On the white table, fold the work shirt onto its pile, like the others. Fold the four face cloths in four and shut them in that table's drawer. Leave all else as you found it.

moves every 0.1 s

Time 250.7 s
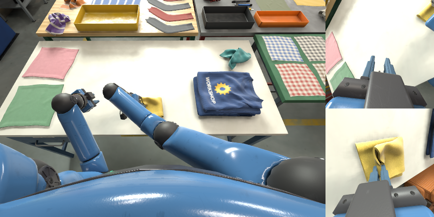C562 R471686347547588510588453505011e503625289 L411662348499581559558548434029e442653251 E500562

R498498500500500513500
R496499499500499513522
R492500499500499513500
R487501500500499514523
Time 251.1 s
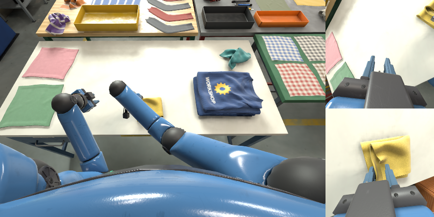C562 R468685347527596511596472506039e510632286 L411662348499581559558548434029e442653251 E500562

R482501500500499514500
R480501499501499513500
R476500499502500513500
R475500499502500512500
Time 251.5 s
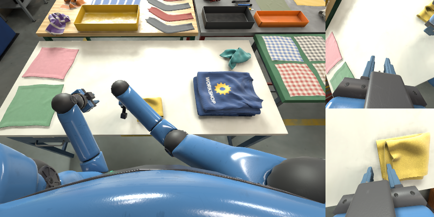C562 R458686346507599513599492507041e512634284 L411662348499581559558548434029e442653251 E500562

R482498500503499510500
R492496500504499508504
R498492501505499506500
R501487502505500505500
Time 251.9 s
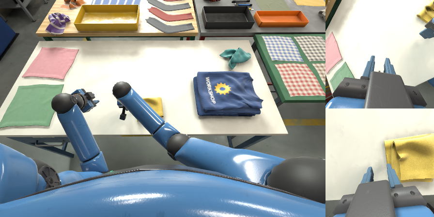C562 R455683347496598519600503508041e514636281 L411662348499581559558548434029e442653251 E500562

R503483502505500504500
R505480502506499504504
R508476502506499504497
R512474502505500504500
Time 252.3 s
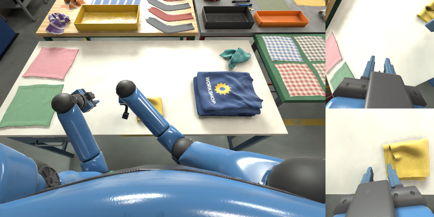C562 R458673348489596527599508509042e519640278 L411662348499581559558548434029e442653251 E500562

R512477503504500503500
R510484502502500502500
R505491501501500501500
hold
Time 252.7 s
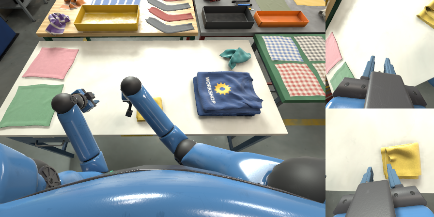C562 R461667348486594530599511510042e521641277 L411662348499581559558548434029e442653251 E500562

hold
R500500500
B504496500
B512490500
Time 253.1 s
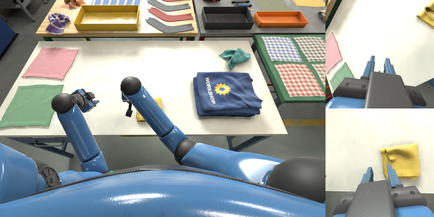C562 R462667349487594531599511510042e522641278 L412662349500581559558548434029e442653251 E500562

B520484501
B526478501
B530474501
B533472501
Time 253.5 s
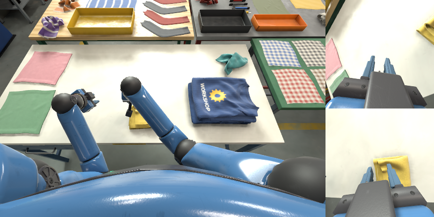C562 R461667348487594530599511510042e519641275 L411662348499581559558548434029e440653249 E500562

B533473501
B529475501
B525479500
B519484500
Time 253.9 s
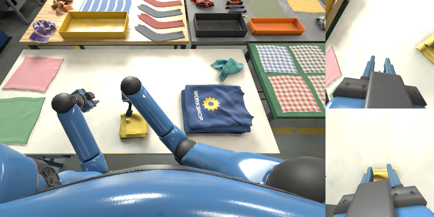C562 R461667348486594530599511510042e521641277 L411662348499581558558548434029e442653250 E500562

B512490500
hold
hold
hold
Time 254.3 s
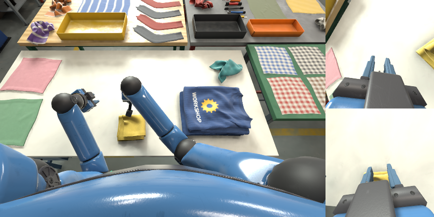C562 R461667348487594530599511510042e521641278 L411662348499581559558548434029e442653251 E500562

hold
hold
hold
hold
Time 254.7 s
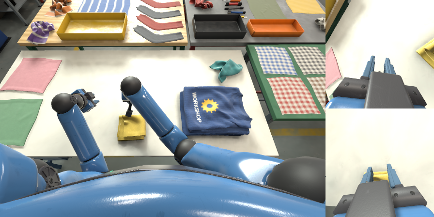C562 R461667348487594530599511510042e521641277 L411662348499581559558548434029e442653250 E500562

hold
hold
R508496502500500499500
R519493505500499498500
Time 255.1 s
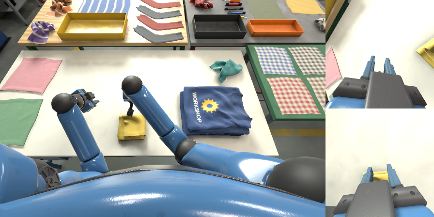C562 R464666349488594530599510510042e522641278 L411662349499581559558548434029e442653251 E500562

R530489509501499498500
R537487511501499497504
R540486511501498496500
R540486511501498496500
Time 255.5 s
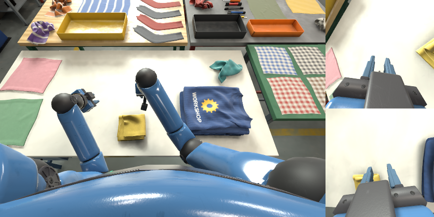C562 R480660354491594532599505513046e527643279 L411662348499581559558548434029e442653251 E500562

R540487512501499496500
R540489512501499496500
R540491513501498496500
R540492513501498496500
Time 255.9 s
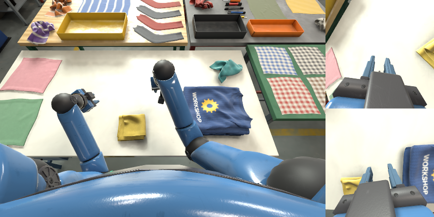C562 R498655360495594533599500515046e532643281 L411662348499581559558548434029e442653251 E500562

R540494513501499496500
R540496513501499496503
R539498513500497496500
R539499514499496496500
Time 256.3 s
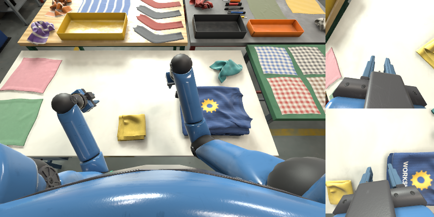C562 R516654366499594533598494519049e538644283 L411662348499581559558548434029e442653251 E500562

R540500515498495496500
R541500515498495496495
R540500515498495496500
R540499515498495497500
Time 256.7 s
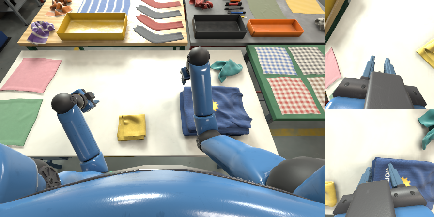C562 R534654373502595530596490527049e544642288 L411662348499581559558548434029e442653251 E500562

R540499515498496497505
R540500515499496496500
R540499515499495496500
R540499514498495496500
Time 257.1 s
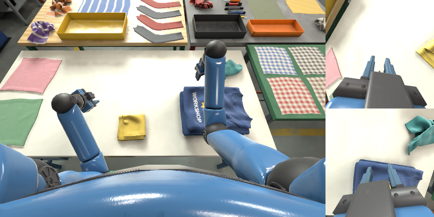C562 R550654379504596528593486534044e551639294 L411662348499581559558548434029e442653251 E500562

R540499514498495496500
R539501513498495497500
R538503511498494498500
R538506510498492498500
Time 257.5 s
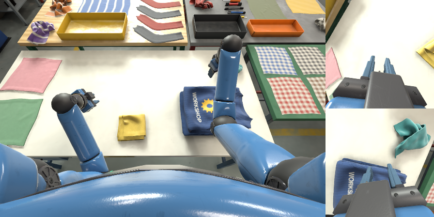C562 R570655385506597525588483544044e558635299 L411662348499581559558548434029e442653251 E500562

R538512509497491499500
R536517509497491500500
R529516507498493500500
R520511504499495499500
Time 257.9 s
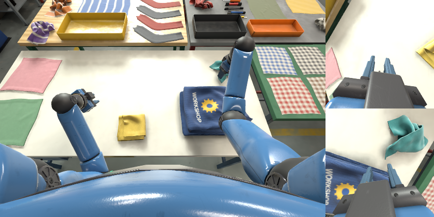C562 R584662389503598521582486555044e565632303 L411662348499581559558548434029e442653251 E500562

R511505502
hold
R500499499500500500500
R499500499
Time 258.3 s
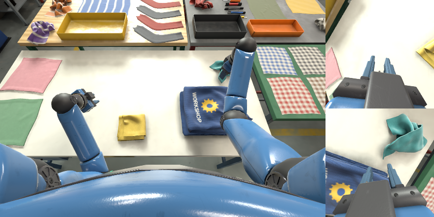C562 R586663389503598521581485556044e566631303 L411662348499581559558548434029e442653251 E500562

R500500500
R501500502500497499500
R502500504499494499503
R503501506498490498500
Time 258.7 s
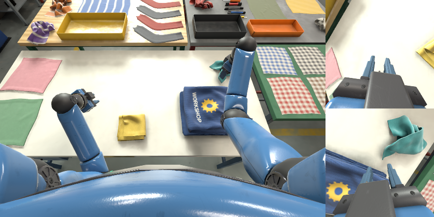C562 R586663390503598520577485562044e567630304 L411662348499581559558548434029e442653251 E500562

R505502508497487497500
R505504508497487497500
R505505507498486497494
R505506506498486498500
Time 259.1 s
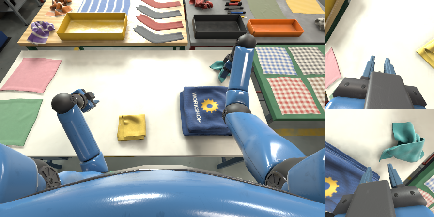C562 R588665394504599517561485577047e568626308 L411662348499581559558548434029e442653251 E500562

R504506506497486498492
R504508506497486497500
R503509506498487497500
R503511504498487497500
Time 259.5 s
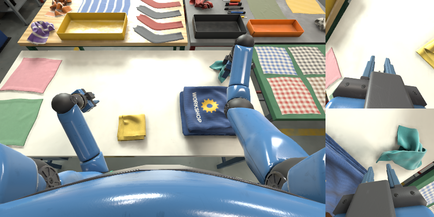C562 R590669396504599513543486589039e569623311 L411662348499581559558548434029e442653251 E500562

R504513504498487497500
R503521503498488498500
R503527503498489499503
R503525502499491499500
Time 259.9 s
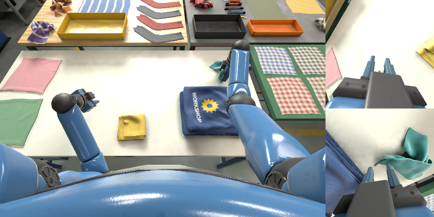C562 R591678398505599511527488595039e569620314 L411662348499581559558548434029e442653251 E500562

R502519501500494499500
R500510500
R500502500500499500494
hold
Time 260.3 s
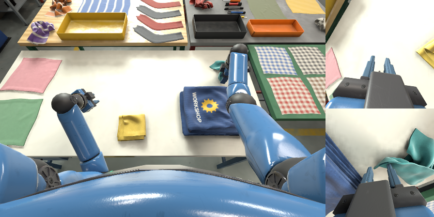C562 R592683398505599510521489597042e570619314 L411662348499581559558548434029e442653251 E500562

hold
R500500500500500500504
hold
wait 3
R500499500
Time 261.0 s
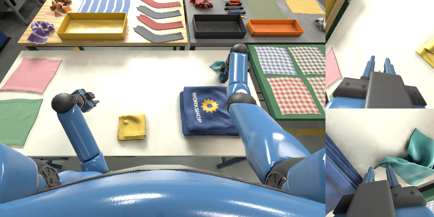C562 R592683398505599510521489597036e570619315 L411662348499581559558548434029e442653251 E500562

hold
hold
R500501499500501500504
R500504498
R501508497
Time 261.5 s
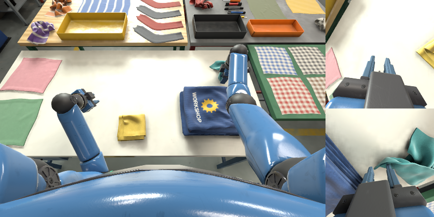C562 R592684398505599510522489597038e570619314 L411662348499581559558548434029e442653251 E500562

R501510498
R500511499
R500510500
R500508500
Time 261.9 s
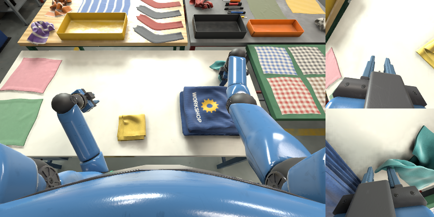C562 R592689397505599510522489597040e570619314 L411662348499581559558548434029e442653251 E500562

R500505500
R500503500500500500503
hold
hold
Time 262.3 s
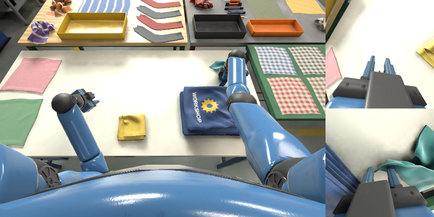C562 R592690397505599510522489597040e570618315 L411662348499581559558548434029e442653251 E500562

hold
R500500500500500500503
R500499500500500500495
hold
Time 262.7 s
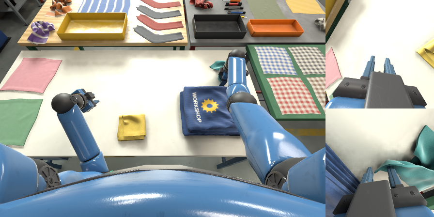C562 R592690397505599510522489597043e570618315 L411662348499581559558548434029e442653251 E500562

R500500499
hold
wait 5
R500500500
R500501500
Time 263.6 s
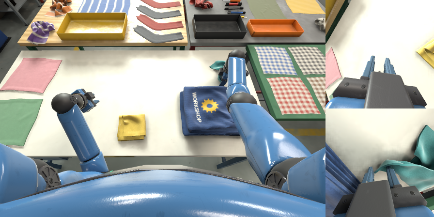C562 R592691397505599510522489597038e570618315 L411662348499581559558548434029e442653251 E500562

hold
hold
R500500500
R500501500500500500481
hold
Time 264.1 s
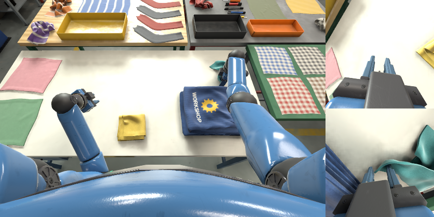C562 R592691397505599510522489597038e570618315 L411662348499581559558548434029e442653251 E500562

hold
hold
hold
R500501500
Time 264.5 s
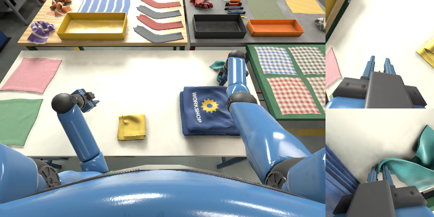C562 R592691397505599510522489597019e570618315 L411662348499581559558548434029e442653251 E500562

R500501500500500500491
R500501500500500500491
R500502499500500500495
R500501499500500500495
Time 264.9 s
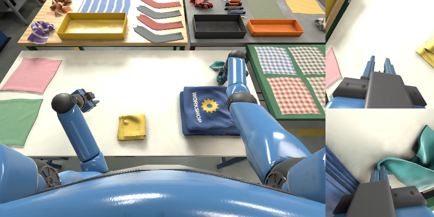C562 R592691398505599511522488597006e570618315 L411662348499581559558548434029e442653251 E500562

hold
R500502500
hold
hold
hold
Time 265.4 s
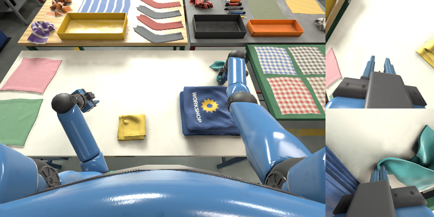C562 R592691398505599511522489597006e570618315 L411662349499581559558548434029e442653251 E500562

R500501499
hold
hold
L500499500
R500497500e500495500 L500495500e500495500
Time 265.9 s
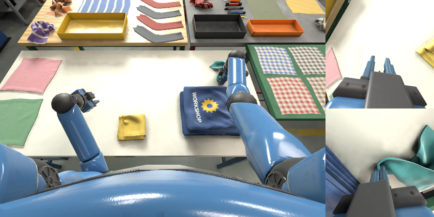C562 R592691398505599511522489597006e570618315 L411662348499581559558548434029e442653251 E500562

R500489500e500487500 L500488500e500488500
R500480500e499482500 L500480500e500482500
R500474499e499482499 L500475499e499480502
R500476499e499482499 L500476499e499480502
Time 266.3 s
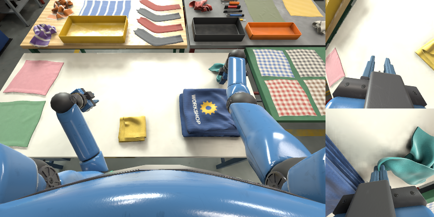C562 R592690397505599510522489597006e570619315 L411660348499581559558548434029e442653251 E500562

R500480500e500481500 L500479500e500481501
R500481500e500480500 L500481501e500481500
R500481500e500480500 L500481500e500480499
R500480500e500480500 L500480500e500480500
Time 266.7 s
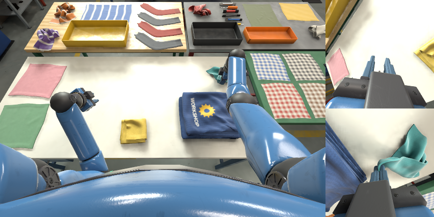C562 R592690397505599510522489597006e570619314 L411660348499581559558548434029e442653252 E500562

R500479500e500480500 L500480500e500480500
R500481500e500480500 L500482499e501480499
R500487500e500479501 L500488499e502481496
L500495500
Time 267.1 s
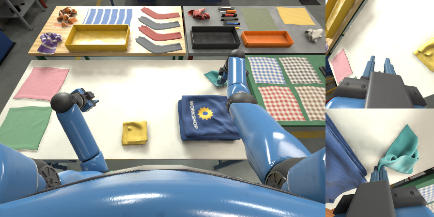C562 R592691398505599510522489597006e570618315 L411661348499581559558548434029e442653251 E500562

hold
hold
hold
hold
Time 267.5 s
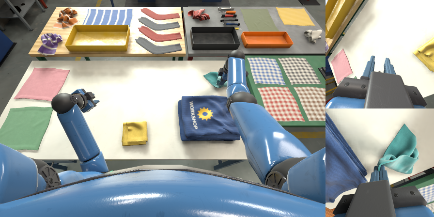C562 R592692397505599510522489597006e570618315 L411662348499581559558548434029e442653251 E500562

hold
R500489502503499500500
R499477506506498500500
R498466508510496501500
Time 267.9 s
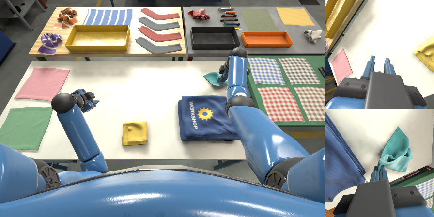C562 R592685399505598517520482596006e570621313 L411662348499581559558548434029e442653251 E500562

R498458510512495501500
R497454509513495502500
R496454507514495502500
R495454505514495501500
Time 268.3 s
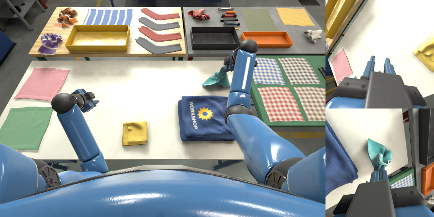C562 R590664403500593537513463592006e569627306 L411662348499581559558548434029e442653251 E500562

R493453503513496501490
R489452501512496501500
R486452500513496501500
R483454500513496500500
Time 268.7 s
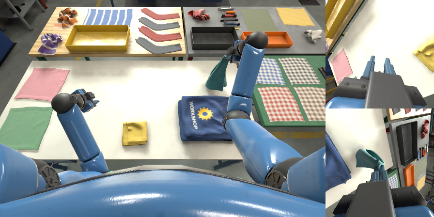C562 R585643403497583555508445583004e569631303 L411662348499581559558548434029e442653251 E500562

R480456500513496500500
R478459499512496501500
R476463497512497502500
R472465496511498502500
